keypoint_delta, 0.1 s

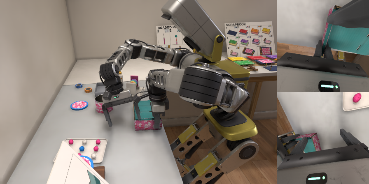R -69 467 691, 23 95 -20, -97 23 -4, 110. L 63 495 694, 0 100 0, -4 0 100, 9. Base. Camera 1321, -1 44 90, 100 3 0

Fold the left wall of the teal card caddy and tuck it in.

R501516499499500500498499500 L499513500502500495502500504 B500500500
